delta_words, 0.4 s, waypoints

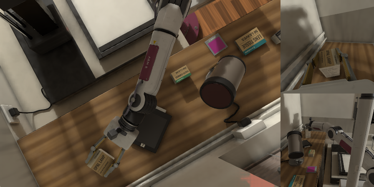R -134 889 -157, -54 35 -76, -82 0 58, 67. Camera 1975, 1 99 10, 100 -1 0

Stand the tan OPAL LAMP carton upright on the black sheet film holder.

R left 2 down 2 near 6 tipnear 1 ccw 2 open 40
